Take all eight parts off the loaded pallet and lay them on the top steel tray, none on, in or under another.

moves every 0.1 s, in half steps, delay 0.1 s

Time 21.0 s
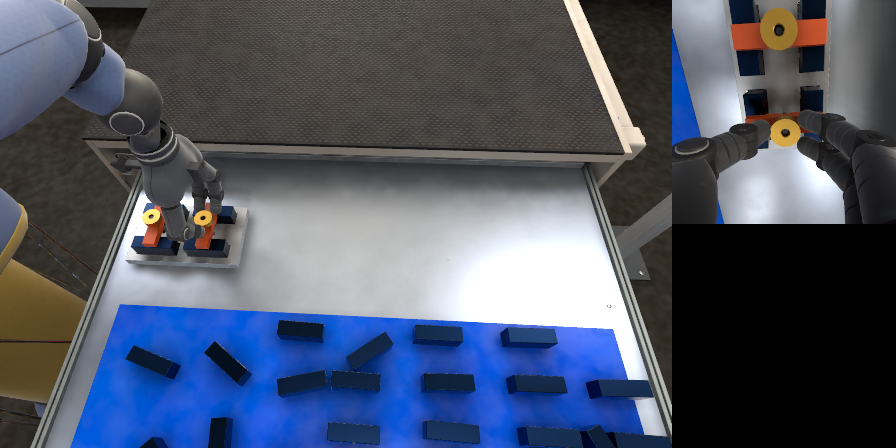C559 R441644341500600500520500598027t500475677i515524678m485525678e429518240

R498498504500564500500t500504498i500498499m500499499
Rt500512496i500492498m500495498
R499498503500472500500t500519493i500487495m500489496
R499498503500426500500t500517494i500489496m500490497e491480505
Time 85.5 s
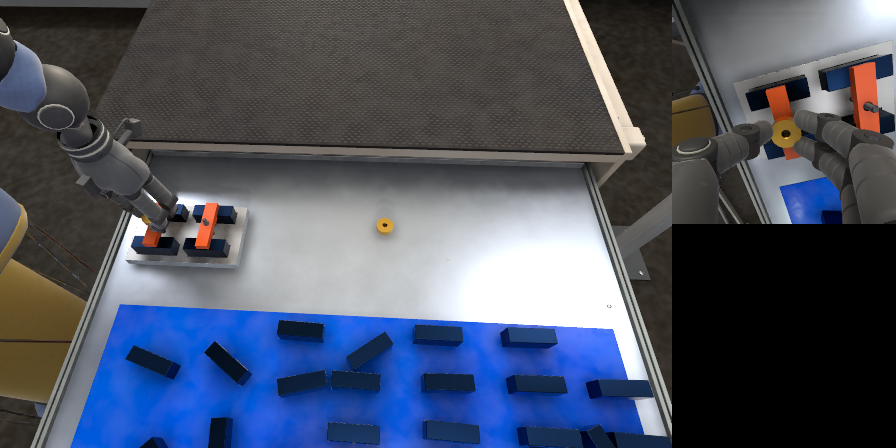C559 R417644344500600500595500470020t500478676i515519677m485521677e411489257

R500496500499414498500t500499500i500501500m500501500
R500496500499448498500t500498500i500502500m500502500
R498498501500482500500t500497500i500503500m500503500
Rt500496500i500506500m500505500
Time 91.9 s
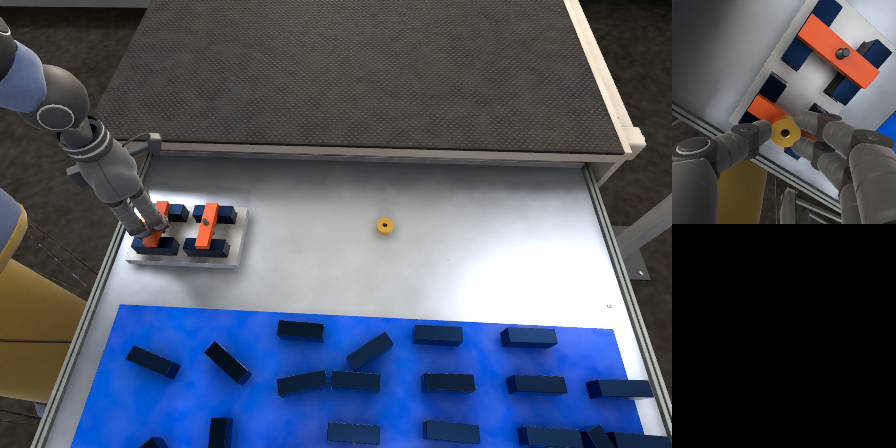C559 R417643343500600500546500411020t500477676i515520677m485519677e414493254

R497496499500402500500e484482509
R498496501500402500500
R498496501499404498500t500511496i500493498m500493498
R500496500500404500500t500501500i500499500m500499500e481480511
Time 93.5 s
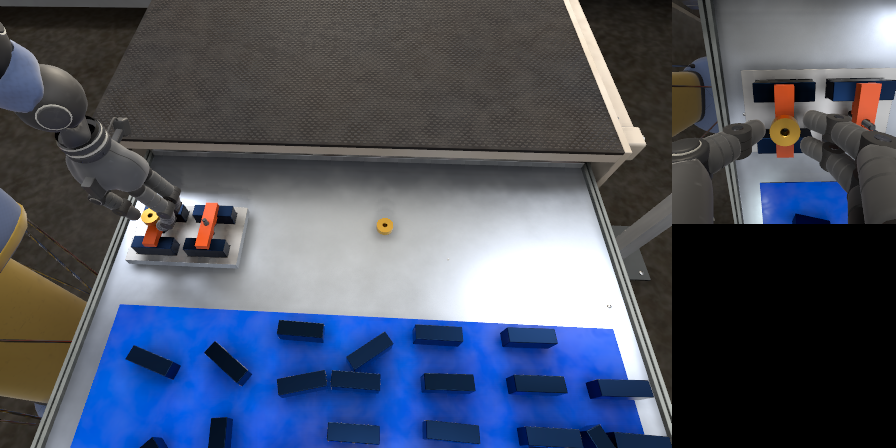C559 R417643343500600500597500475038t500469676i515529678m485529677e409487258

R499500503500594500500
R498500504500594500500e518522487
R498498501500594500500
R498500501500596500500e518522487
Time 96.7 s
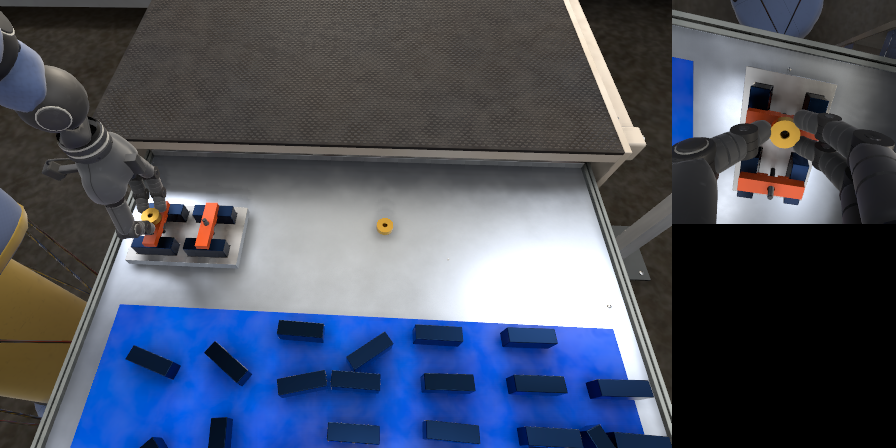C559 R417643343500600500485500599022t500476676i515519677m485521678e428515244

R498496504500404500500t500514495i500492497m500490496e489482502
R498496504500404500500t500517494i500491497m500489496
R498496504500406500500t500518493i500491497m500488496e490480503
R498496504500406500500
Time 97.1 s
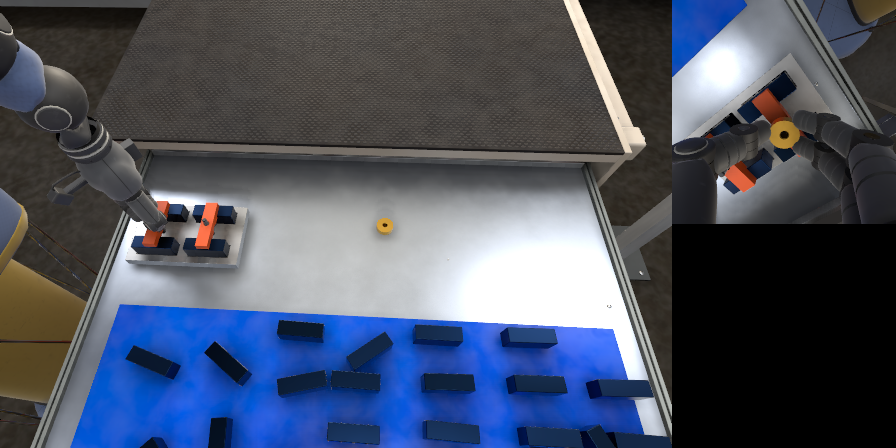C559 R417644343500600500424500565021t500476676i515518676m485520677e426511245

R498496504500406500500e489480504
R496496505500404500500
R496496505500404500500
R496496505500404500500e487480505
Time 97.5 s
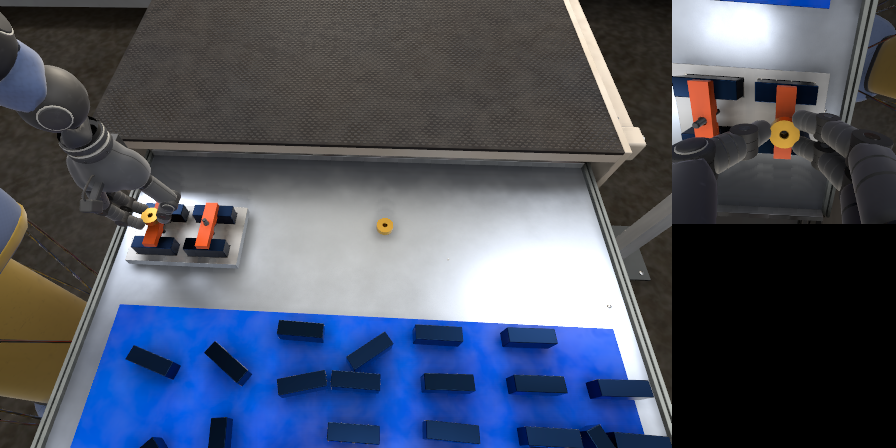C559 R417643343500600500400500498020t500476676i515518677m485519677e423506247

R495496503499404498500
R495496503499406498500
R495496503500406500500e487480505
R495496503500404500500
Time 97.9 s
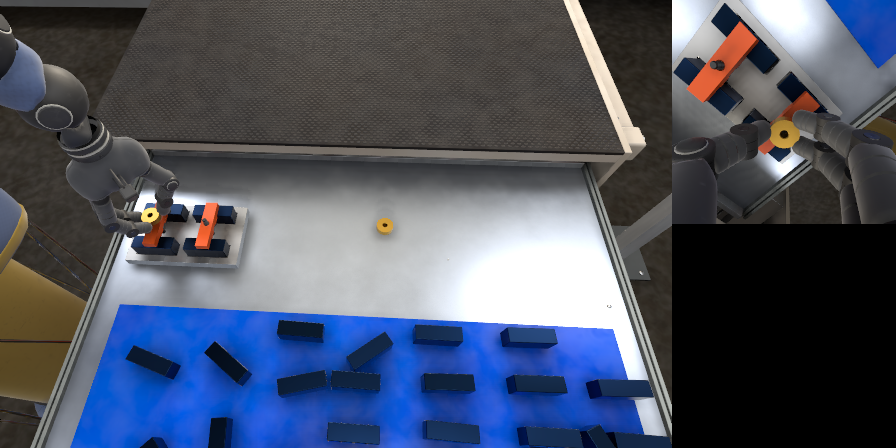C559 R417643343500600499426500433020t500476676i515518677m485520677e421502249

R494496501500404500500
R494496501500404500500e485480506
R494496501500406500500
R494496501500404500500
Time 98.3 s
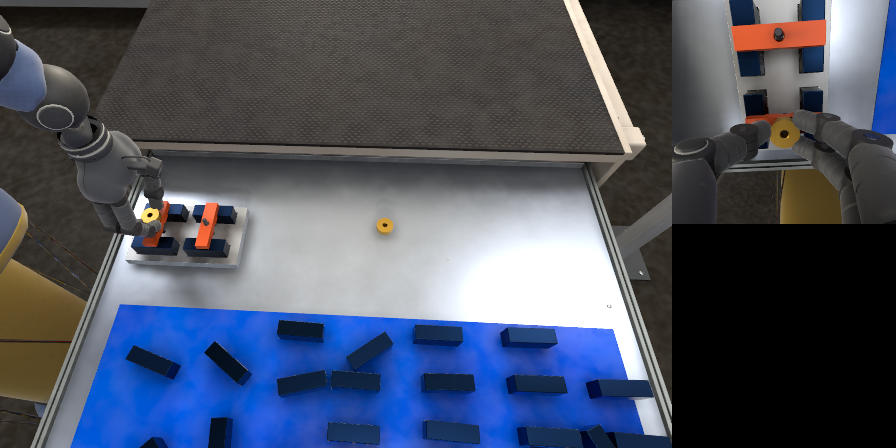C559 R417643343500600500480500402020t500476676i515518677m485520677e417497251

R496496500500404500500e484480509
R496496500500406500500
R496496500499404498500
R496496500499404498500e483480510
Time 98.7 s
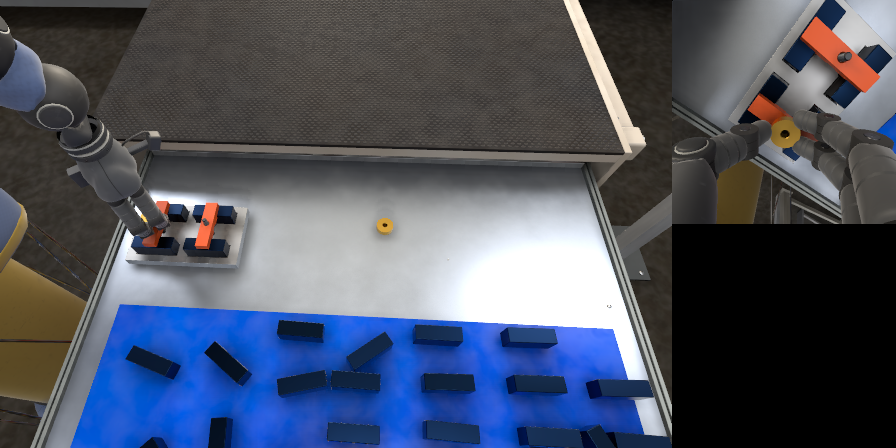C559 R417643344500600500550500413020t500476676i515518677m485520677e414492254

R497498499498404501500
R497498499498406501500e484482512
R497498499500406500500
R497498499500406500500e484482512
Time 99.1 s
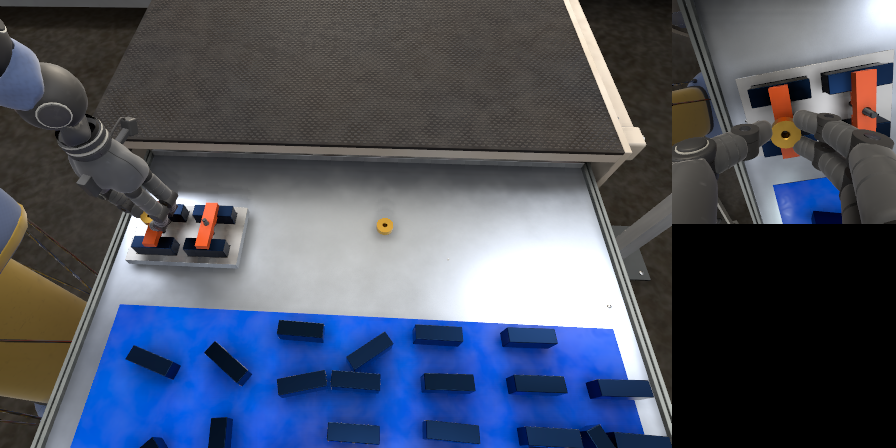C559 R417643343500600500595500468020t500477675i515519677m485521678e410488257

R500496500500426500500
R498492501500464500500
R498490501
Rt500514495i500492497m500488496
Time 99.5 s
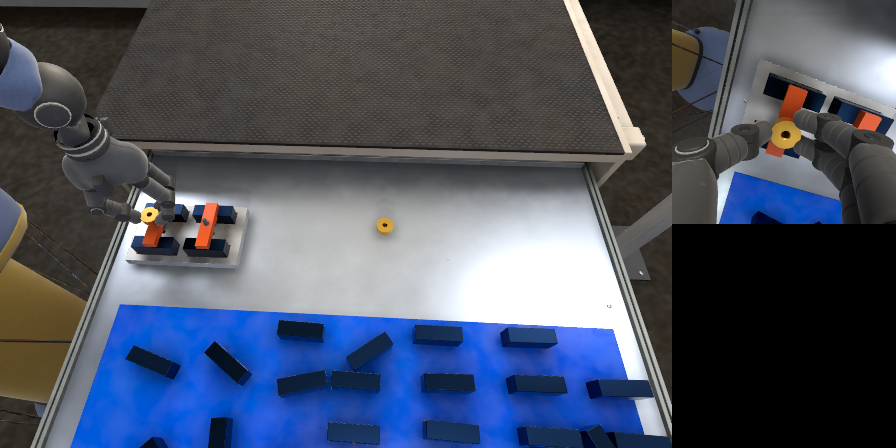C559 R417643343500600500598500520020t500477675i515519677m485521678e407485259

Rt500510496i500495498m500491496
hold
Ri500494498
R499486503m500490497
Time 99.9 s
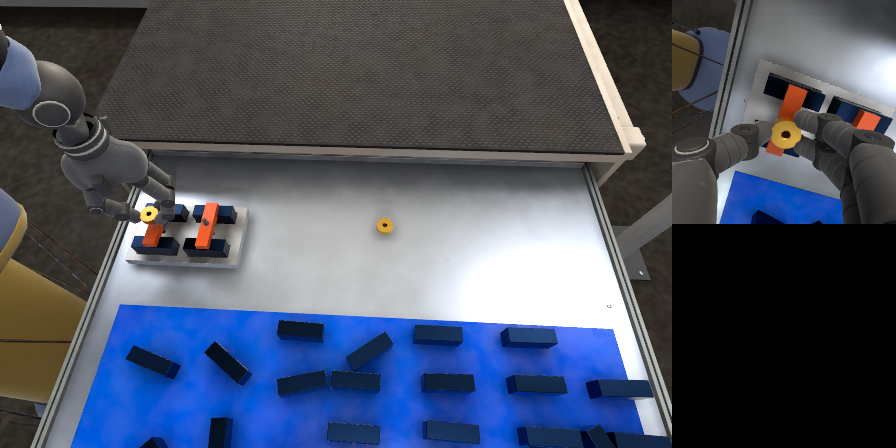C559 R417642343500600500598500519021t500477675i515519677m485521677e407484259

R499466503
R512460500499512498500
R536474495500532500500
R567490491498544501500t500512496i500492497m500489496e512514481
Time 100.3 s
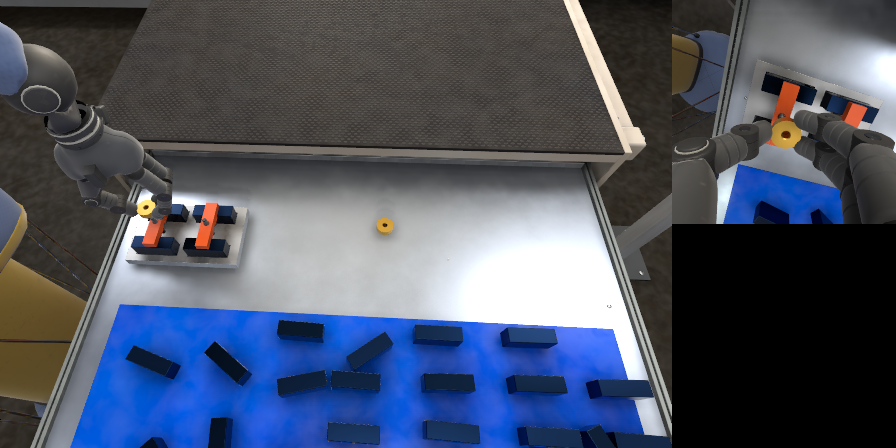C559 R419636343501600500599499513021t500477675i515519677m485521677e404482257

R593498485498548501500t500514495i500491497m500487496e521522485
R609498485500550500500t500516494i500489496m500486495e526528485
R615498484499550498500e529530486
R615498484499550498500e530534492
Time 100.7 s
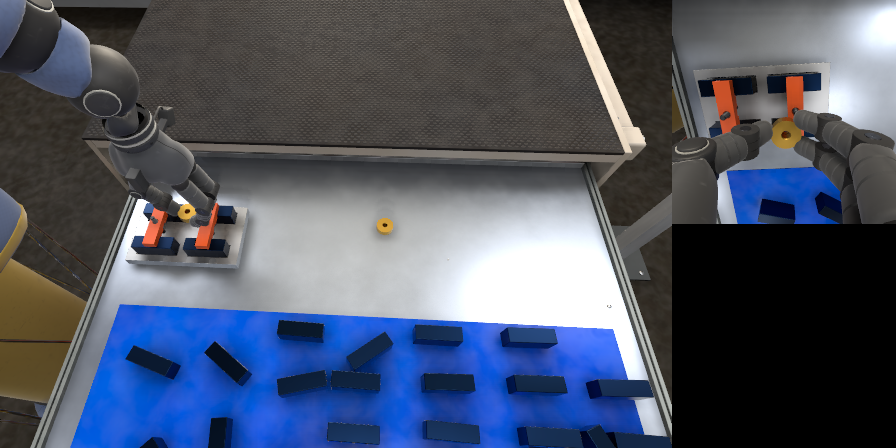C559 R440636339499600500597501476020t500478675i515519677m485521677e408486253

R614498485501550497500e529534495
R615500484501550497500
R615502484499550498500
R615506484498548497500
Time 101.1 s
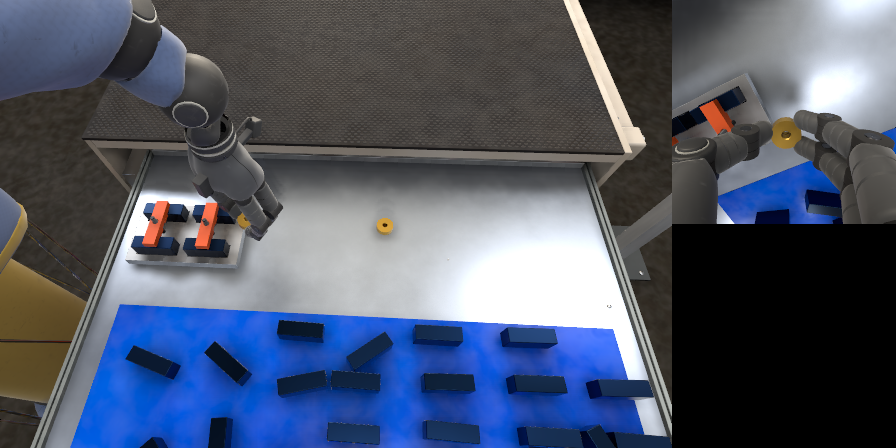C559 R466636335499600500581501441020t500478675i515519677m485521677e415494251

R614510485498548497500
R614512485499550498500
R614516485499550498500
R615518484500548496500
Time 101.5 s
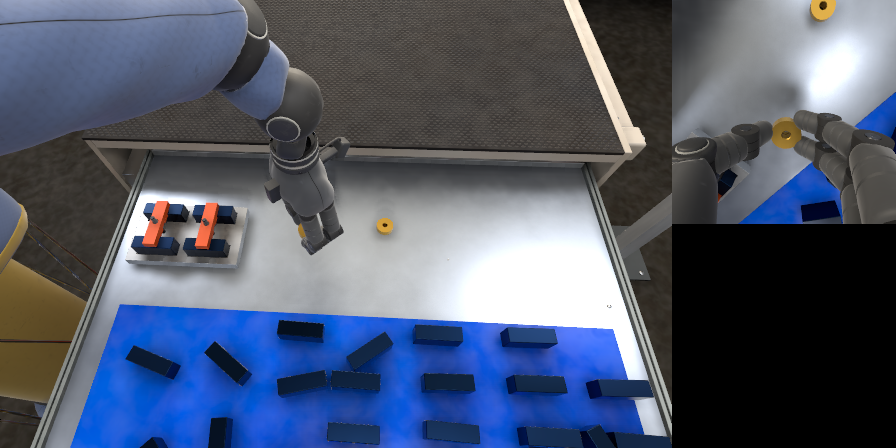C559 R491639331498600500553501416020t500478675i515519677m485521677e423504254

R614518485500550496500
R602516484498550497500
R586514489498548497500
R557508495498538497500
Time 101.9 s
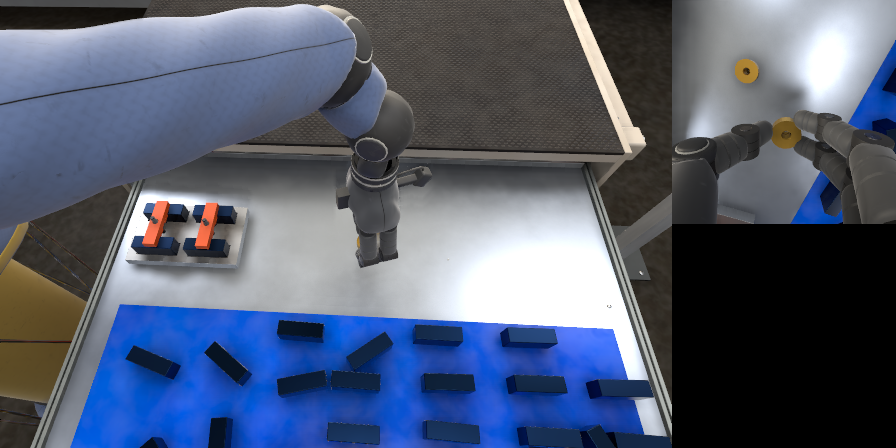C559 R515643327499600500518500402020t500478675i515519677m485521677e431518260

R522502499
R504496502501504497500
hold
hold
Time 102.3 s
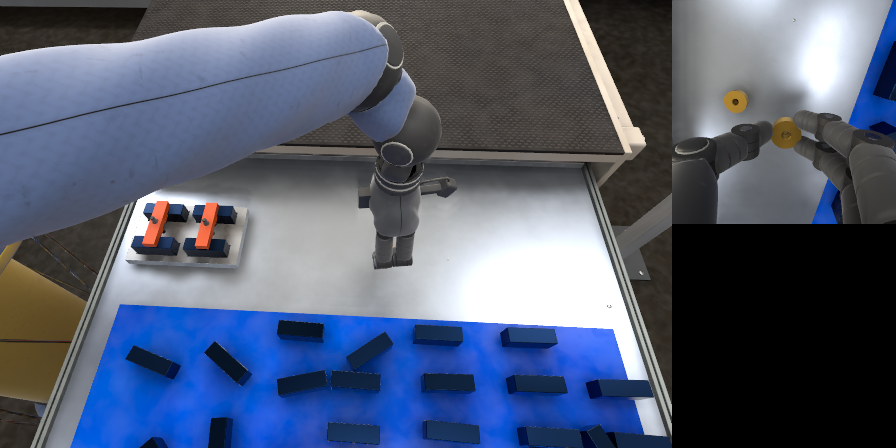C559 R521644326500600500505500400020t500478675i515519677m485521677e433523263

hold
hold
R498498501
R498498501
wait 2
R498524501
